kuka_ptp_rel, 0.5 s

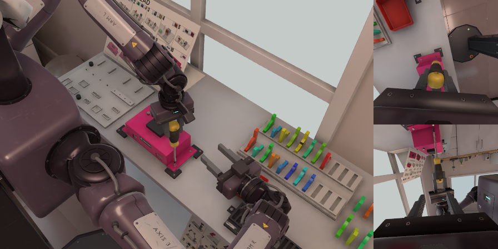R joints 86 100 -116 110 -9 70 54, 374 -269 237, 14 99 -6, -99 14 4, 50. L joints 126 -10 -116 97 -53 31 -92, 379 -114 199, 0 0 -100, -94 35 0, 31. Torso joints 820. Base. Camera -76 -599 1038, 46 44 -77, 69 -73 0

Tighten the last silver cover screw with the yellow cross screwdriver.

R: PTP_REL {A1 -0.03, A2 0.05, A3 0.03, A4 0.02, A5 -0.04, A6 0.03, A7 -0.05}
L: PTP_REL {A1 -8.16, A2 2.37, A3 7.24, A4 -1.86, A5 -11.89, A6 -5.99, A7 55.85}
L: GRIP(0.1)
